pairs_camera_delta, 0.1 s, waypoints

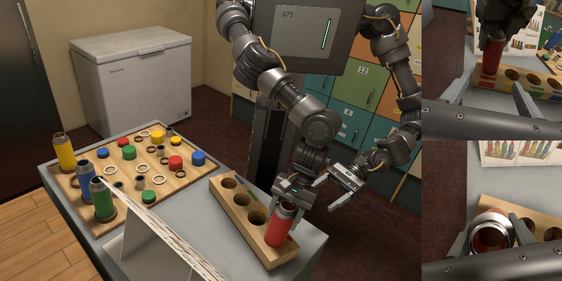R 198 219 796, -27 90 35, -84 -40 38, 60. L 332 172 857, -84 53 -15, -46 -52 72, 74. Base. Camera 1550, 3 -82 -57

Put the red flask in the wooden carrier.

R: position x=-4 y=+11 z=+10 rotation rx=-0.4 ry=+0.1 rz=-1.0 grip=-10 | L: position x=+0 y=+0 z=+0 | base forward=+0 left=+0 turn_left=+0.0
